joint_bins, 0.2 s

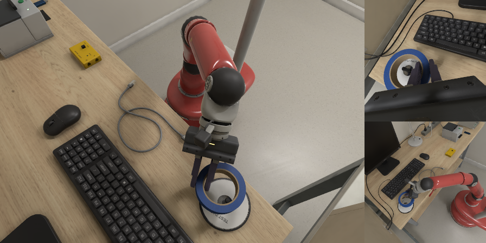R joints -35 24 26 51 -28 65 24, 522 472 933, 59 38 -71, 55 -84 0, 21. Torso joints 194. Camera 652 537 1455, -34 -35 -87, -74 67 2

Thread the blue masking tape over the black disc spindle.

122 136 129 116 126 131 125 40 128
